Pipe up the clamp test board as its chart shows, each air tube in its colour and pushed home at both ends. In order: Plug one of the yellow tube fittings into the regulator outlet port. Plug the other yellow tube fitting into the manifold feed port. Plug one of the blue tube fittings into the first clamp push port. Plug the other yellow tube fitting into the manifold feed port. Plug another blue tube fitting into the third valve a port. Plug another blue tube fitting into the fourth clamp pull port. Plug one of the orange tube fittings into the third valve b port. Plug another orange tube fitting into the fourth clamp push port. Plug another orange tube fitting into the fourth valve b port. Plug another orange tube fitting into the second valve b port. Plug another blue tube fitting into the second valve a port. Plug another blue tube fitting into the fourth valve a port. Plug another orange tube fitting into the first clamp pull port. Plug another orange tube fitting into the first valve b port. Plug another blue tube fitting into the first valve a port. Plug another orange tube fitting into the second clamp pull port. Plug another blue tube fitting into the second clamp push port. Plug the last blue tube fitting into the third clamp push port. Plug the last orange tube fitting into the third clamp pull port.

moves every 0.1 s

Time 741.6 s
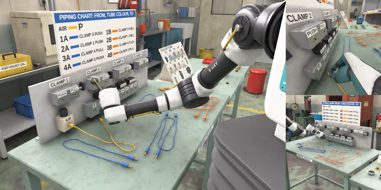C522 R455617483445576536555501583000t515537624i516554626m506544568r490542560l479540554e546574434

R499504498499512499500t500489500i498516500m500500506l500499505
R498504499499512499500i500506499m500499504r500500502
R498505499499512499500m500500502l500500502
R498504499500511499500m500500501r500500502
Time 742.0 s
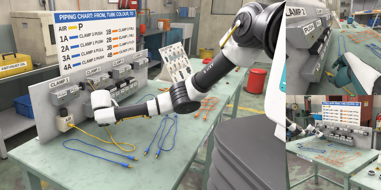C522 R454620483453577543568501573014t515527624i515567626m506544574r490541563l478539559e537576427

R499505499500510499500r500500502
R499504500500509499500
R499503500500507500500r500499501
R499501500500506500500r500499501
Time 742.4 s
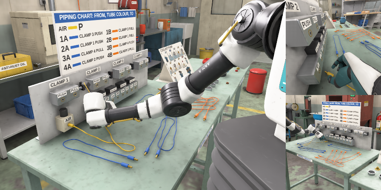C522 R454623483460578548577500564014t515526624i515567626m506544575r490541565l478539560e529575421

hold
R500499499
hold
hold
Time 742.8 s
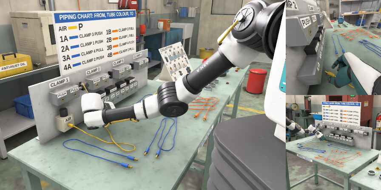C522 R453623483461578549579500561014t515526624i515567626m506544575r490540566l478539560e527574419

hold
hold
hold
R502497500
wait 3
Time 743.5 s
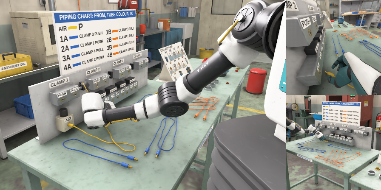C522 R454623484461578549579500561014t515526624i515567626m506544575r490540566l478539560e527574420

R500501499500501500500
R500504500500503500500
R499505501500504500500
R499504501500504500500
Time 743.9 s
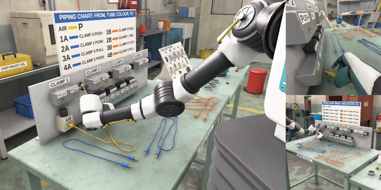C522 R453625484464578551581500558014t515526624i515567626m506544575r490540566l478539560e524573417

R500505499
R502506498
R502506499
R502504499
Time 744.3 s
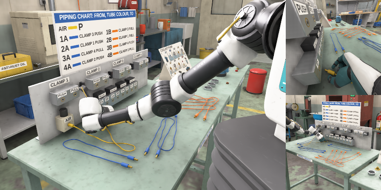C522 R453628484464578551582500557014t515526624i515567626m506544575r490540566l479539560e521571415

R502502499
R501501499
hold
hold
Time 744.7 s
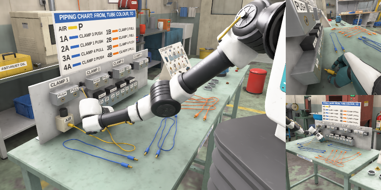C522 R453629484464578551582500557014t516527624i516567626m506544575r490540566l479539560e520571414

hold
Rt500504501i500494500
hold
Rt499504500i500494500
Rt499504499
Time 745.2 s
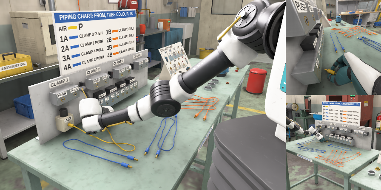C522 R453629484464578551582500557008t516530625i516562626m506544575r490540566l479539560e520571414

Rt499507498i501493498m500500499r500500499l500500499
Rt500512497i502488496m500500497r500500497l501500497
Rt500514496i502485495
Rm500500497r500500497l501501497
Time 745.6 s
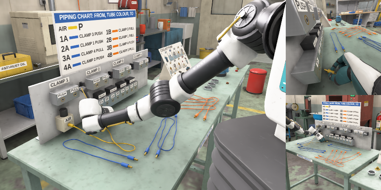C522 R453629484464578551582500557000t517535624i517557624m506544572r490540563l479539557e520571414

Rm500500497r500500497l501501497
Rm500500497
Rm500500497r500500497l500500498
Rt500510497i502490497m500500497r500501497l500500498
Rt499509497i501491497m500500497l500500498
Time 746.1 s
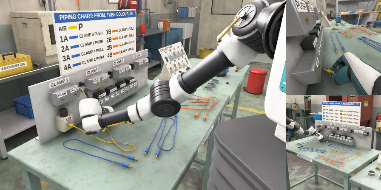C522 R453629484464578551582500557000t517535624i516557625m506544568r490540559l479540554e520571414

Ri501492497m500500497r500501498l500501498
Rt499507498i501493498m500500497r500501498
Rt499506498i501494498m500500497l500501499
Ri501495498m500501498r499501499l500501499
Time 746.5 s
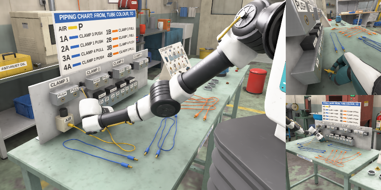C522 R453629484464578551582500557000t517535624i516557625m507544564r490542557l478541552e520571414

Rt499504499i500495498r499501499
R502498500i500496499
R502497500t499506498i501493498r500501500
R503495499t499508498
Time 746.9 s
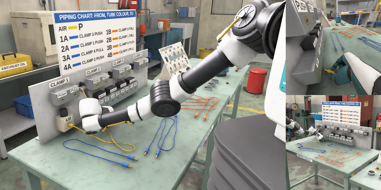C522 R453629484464578551582500557001t516535624i516557625m507545563r490542556l478542551e520571415

R503494499i501492498r500501500
R503494499t500504499i500496499
Rt500501500i500499500m500499502r500500501l501499501
Rm500499503r500499502l501499502
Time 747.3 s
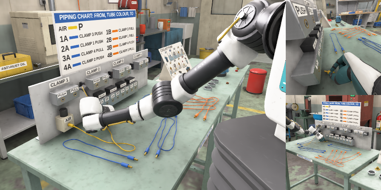C522 R454628484464578551582500557000t516538623i517554624m507545564r490543557l479541552e522572416

Rm500499503r500499503l501499503
Rm500500503r500499503
Rm500500501r500500501l500500501
Rm500500498r500500498l500500498
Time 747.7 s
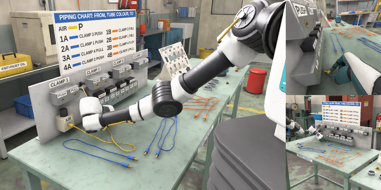C522 R454628484464578551582500557000t516538623i517554624m507544567r490542560l479540554e522572416

Rt500498500i500502500m500500498r500500498l500500498
Rt500495500i499505500r500500498
Rt500491500i499510500m500500502r500500501l500500501
Rt499489501i499510501m500499505r500500502l501498503
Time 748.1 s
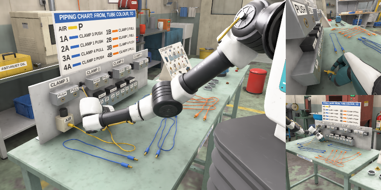C522 R454628484464578551582500557005t516532623i516560624m507544566r490542558l478540553e522572416

Rt499494501i499507501r500497504l500499505
R501497499m500500505r500499505
Rm499500504r500499504l500500503
Ri500501500m499500502r500501503
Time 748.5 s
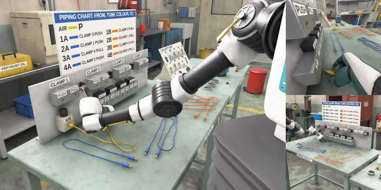C522 R453628484464578551582500557012t515528624i515566625m506543573r490540564l479539558e522572416

Rm500500502r500500502l500500502
Rr500500502l500500502
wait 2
R501496500
R501494500
R500492500
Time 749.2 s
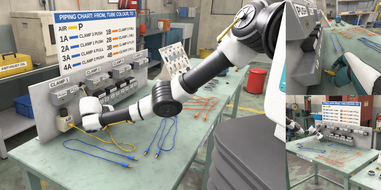C522 R453627484464578551582500557012t515528624i515566625m507543574r490540566l478539560e522572416

hold
R501499499
R501504499
R501505499
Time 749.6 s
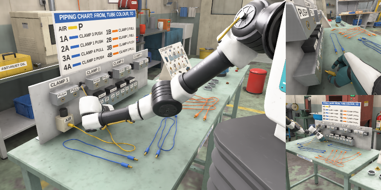C522 R453627484464578551582500557012t515528624i515566625m507543574r490540566l478539560e521572415

R501504499
R502502499
R502501499
hold
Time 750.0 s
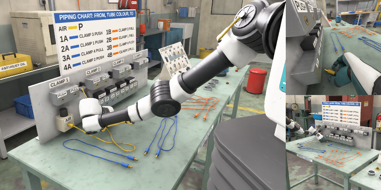C522 R453629484464578551582500557012t516528624i515566625m507543574r490540566l478539560e520571415

hold
Rt499504500i500496500
hold
Rt499505500
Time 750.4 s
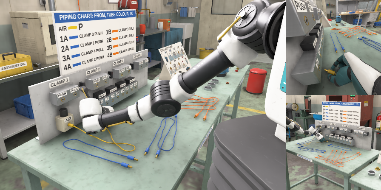C522 R453629484464578551582500557008t516530624i516564625m507543574r490540566l478539560e520571415

Rt499504500i500495500
Rt498504500i500495500
Rt498505500i500495500
Rt498505500i500494500
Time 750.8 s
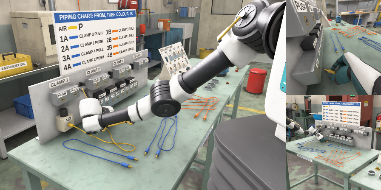C522 R453629484464578551582500557002t517534625i516559626m507543574r490540566l478539560e520571414

Rt498505500i500495500
Rt499503499i501497499
Rt499508497i501492497m500500499r500500499l500500499
Rt500514495i502487495m500500497r500500497l501500497
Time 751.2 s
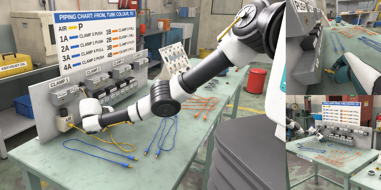C522 R453629484464578551582500557000t517535625i516558626m507543573r490540565l478539559e520571414

Rt500515494i502486494
Rt500515495i503485495m500500497r500500497l501501497
Rm500500497r500500497l501500497
Rm500500497l500500498
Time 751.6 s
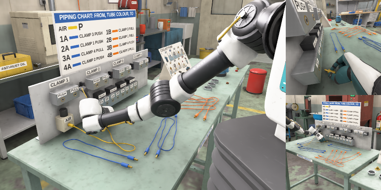C522 R453629484464578551582500557000t517536624i517557626m507544570r490540562l479540556e520571414

Rm500500497r500500497l500500498
hold
Rm500500497r500501497l500501498
R501499499
R501498499i501486494m500500497r500501498l500501498
hold
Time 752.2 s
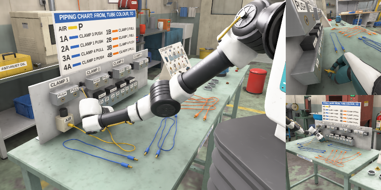C522 R453629484464578551582500557000t517536624i517557626m507544565r490541558l479540553e520571414

hold
Rm500501499r499501499l500501499
hold
hold
R502498499m500501499r500502499
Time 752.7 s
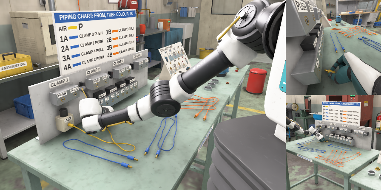C522 R453629484464578551582500557000t516536624i516557625m507545563r490542556l478542551e520571415

R502497499
R502496499
R501496499t501513496i502488496
R501496499t501508498i501492498
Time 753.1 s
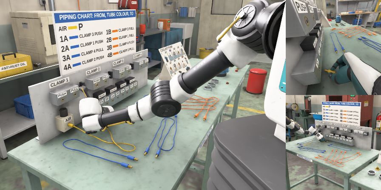C522 R453629484464578551582500557000t516536624i516557626m507545563r490543556l478542551e520571415

Rt501507498i501494498m500499501r500500501
Ri501493498m500499502r500499501l500500501
hold
Rr500499501
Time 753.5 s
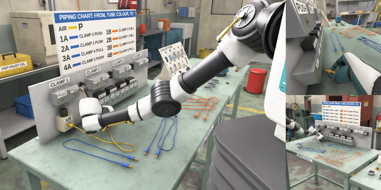C522 R453628484464578551582500557000t516536625i516558626m507544564r490542557l478542552e520571415

hold
R502496499
R502495499
R503495498
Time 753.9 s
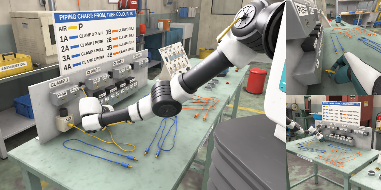C522 R453628484464578551582500557000t516536625i516558626m507544564r490542557l478542552e521572415

R503496498
hold
hold
hold
R503495498500498500500
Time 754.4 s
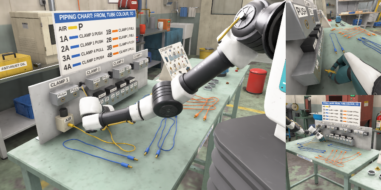C522 R453627484464578551582500557000t516536625i516558626m507544564r490542557l478542552e522572416

R505491497500496500500
R507488497500492501500
R507486497500490501500
R507486498500488500500
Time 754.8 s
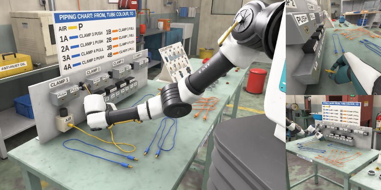C522 R455624483459578547576501565000t516536625i516558626m507544564r490542557l478542552e532576422

R505487497500488500500
R503489498500488500500
R502490499500488500500
R501490499500488500500
